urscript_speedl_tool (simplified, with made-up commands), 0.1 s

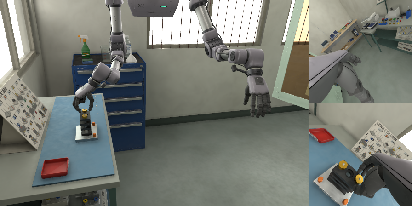R -350 564 1151, 0 100 1, -92 1 -38, 35, tips 15 21 124, 23 72 125, 5 72 125, -11 40 66, -27 37 59. L 421 434 937, 0 100 0, 0 0 100, 96, tips 15 12 123, 26 -105 124, 5 -106 125, -16 -106 122, -40 -102 103. Base. Camera 703, 1 41 91, 100 -3 0

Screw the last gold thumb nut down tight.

right: speedl(in_tool([0.006, 0.000, -0.002, -0.01, -0.03, -1.88]), a=5)
right: rq_move(161)
right: set_thumb([0.000, 0.000, 0.000])
right: set_index([0.000, 0.000, 0.000])
right: set_middle([0.000, 0.000, 0.000])
right: set_ring([0.000, 0.000, 0.000])
right: set_little([0.000, 0.000, 0.000])
left: speedl(in_tool([0.000, 0.000, 0.000, 0.00, 0.00, 0.00]), a=5)
left: rq_move(0)
left: set_thumb([0.000, 0.000, 0.000])
left: set_index([0.000, 0.000, 0.000])
left: set_middle([0.000, 0.000, 0.000])
left: set_ring([0.000, 0.000, 0.000])
left: set_little([0.000, 0.000, 0.000])
set_base([0.000, 0.000, 0.00])
